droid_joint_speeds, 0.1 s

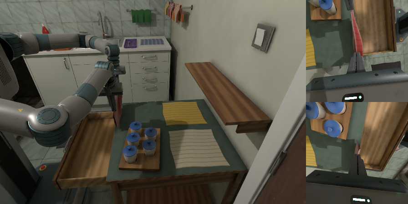R joints 73 13 -76 92 -103 88 -15, 597 63 902, 0 21 -98, -100 -1 0, 2. L joints 80 51 -85 104 89 -78 -38, 597 249 902, 1 -21 -98, -100 0 -1, 2. Torso joints 708. Base. Camera 764 -714 1437, 5 84 -54, 100 -8 -2

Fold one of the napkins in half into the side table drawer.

[-0.11, 0.21, -0.04, 0.48, -0.07, 0.00, 0.25, 1.00, -0.11, 0.02, -0.03, 0.38, -0.18, 0.07, 0.36, 0.99, 0.000, 0.000, 0.000, 0.00]
